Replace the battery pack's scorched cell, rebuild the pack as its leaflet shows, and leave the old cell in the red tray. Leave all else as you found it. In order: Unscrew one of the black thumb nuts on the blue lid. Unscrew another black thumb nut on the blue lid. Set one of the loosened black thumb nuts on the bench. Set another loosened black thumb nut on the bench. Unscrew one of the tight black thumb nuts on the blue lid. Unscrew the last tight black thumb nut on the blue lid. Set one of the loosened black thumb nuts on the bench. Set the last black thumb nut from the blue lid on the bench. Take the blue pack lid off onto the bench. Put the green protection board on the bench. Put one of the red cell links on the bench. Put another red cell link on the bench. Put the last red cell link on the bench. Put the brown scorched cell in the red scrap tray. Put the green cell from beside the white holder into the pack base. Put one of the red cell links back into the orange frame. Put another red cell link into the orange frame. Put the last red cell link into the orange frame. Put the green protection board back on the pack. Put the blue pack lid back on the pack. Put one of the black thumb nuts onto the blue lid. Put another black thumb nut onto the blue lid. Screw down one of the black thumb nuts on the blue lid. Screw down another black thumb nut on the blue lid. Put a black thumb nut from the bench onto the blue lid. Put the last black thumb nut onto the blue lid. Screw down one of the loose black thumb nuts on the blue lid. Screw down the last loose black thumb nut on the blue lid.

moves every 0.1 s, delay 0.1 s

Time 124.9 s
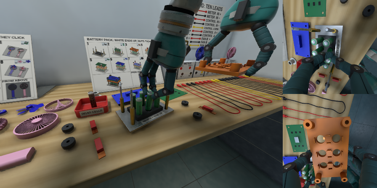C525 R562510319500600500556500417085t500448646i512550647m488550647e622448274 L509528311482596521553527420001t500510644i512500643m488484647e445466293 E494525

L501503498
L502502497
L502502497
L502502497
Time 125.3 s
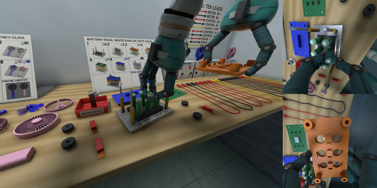C525 R562510319500600500556500417085t500448646i512550647m488550647e622448274 L510529311482596521553527420001t500510644i512500643m488484647e446467293 E494525

L502501496
L501501498498500499500
L499501502496500497500
L497501505494500496500
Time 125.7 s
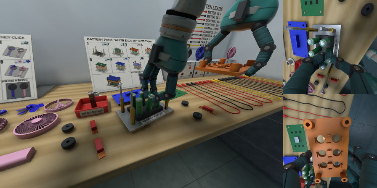C525 R562510319500600500556500417085t500448646i512550647m488550647e622448274 L510529310483597520553526419001t500510644i512500643m488484646e445468293 E494525

L496501505493500495500t500482490m500532482
L496501505492500495500t500480489i500495503m500533481
L496501506492500495500
L497501505494500496500
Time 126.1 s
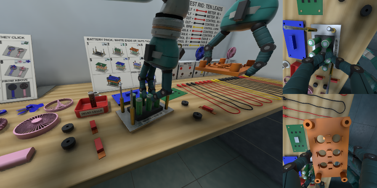C525 R562510319500600500556500417085t500448646i512550647m488550647e622448274 L509530312490599509555514417001t500510644i512500644m488484646e441470293 E494525

L498502502
L499504500
L500505500
L500504500
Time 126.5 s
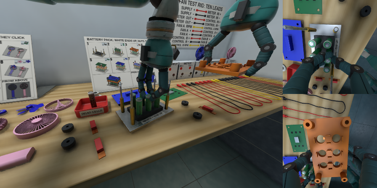C525 R562510319500600500556500417085t500448646i512550647m488550647e622448274 L508531313492600506555509417001t500510644i512500644m488484646e440471292 E494525

Lt500479489m500534480
L499503500t500477487i500497502m500536478
R500500500
hold
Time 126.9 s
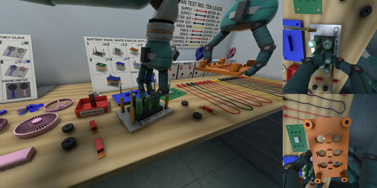C525 R562510319500600500556500417085t500448646i512550647m488550647e622448274 L508531313492600506555509417000t500509643i512500644m488484646e440471293 E494525

L500500500m500536477
hold
hold
hold
L500500500
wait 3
